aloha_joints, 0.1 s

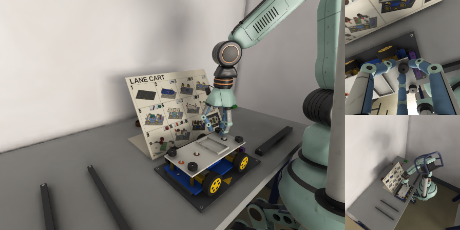R joints -44 -5 131 -11 46 -168, 219 211 94, 0 0 -100, -78 -63 0, 32, tips 0 -24 147, 21 12 146, -21 12 147. Torso joints 165. Base. Camera -94 687 360, 71 -60 -37, -64 -77 0
[-0.761, -0.083, 2.292, -0.189, 0.801, -2.934, 0.23, 0.000, -0.024, 0.147, 0.021, 0.012, 0.146, -0.021, 0.012, 0.147, 0.165, 0.000, 0.000, 0.000]

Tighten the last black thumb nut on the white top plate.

[-0.762, -0.083, 2.292, -0.189, 0.801, -2.937, 0.23, 0.000, -0.024, 0.146, 0.021, 0.012, 0.147, -0.021, 0.012, 0.147, 0.165, 0.000, 0.000, 0.000]
